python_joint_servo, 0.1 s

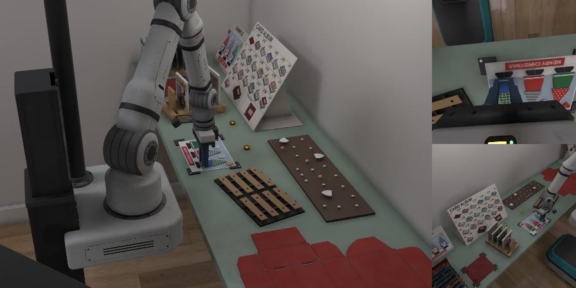R joints -49 34 128 0 18 -131, 330 307 21, 0 1 -100, 1 100 1, 20. Torso joints 481. Base. Camera -108 -1360 1035, 24 84 -48, 96 -28 0
arm.servo_j([-0.850, 0.589, 2.229, 0.006, 0.316, -2.286])
arm.gripper.move(0.020)
torso.move(0.481)
base.move(0.000, 0.000, 0.000)

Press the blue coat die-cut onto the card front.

arm.servo_j([-0.850, 0.607, 2.224, 0.007, 0.303, -2.287])
